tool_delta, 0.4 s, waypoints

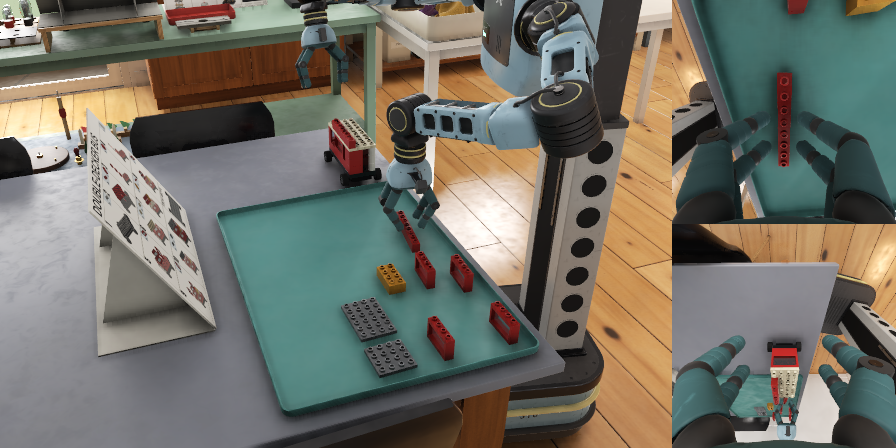R -47 591 1660, 11 94 -33, 95 -1 31, 80, tips 19 -48 131, 19 48 131, -19 48 131, -19 -48 131. L 122 705 1164, 0 100 0, -98 0 -17, 27, tips 19 21 131, 19 -22 131, -19 -22 131, -19 22 131. Base. Camera 1510, -2 52 85, 100 3 0

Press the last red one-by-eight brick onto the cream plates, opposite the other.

R501500500500500500501t500500500i500500500m500500500r500500500 L500500518499500500499i500500500m500500500r500500500 B500500500
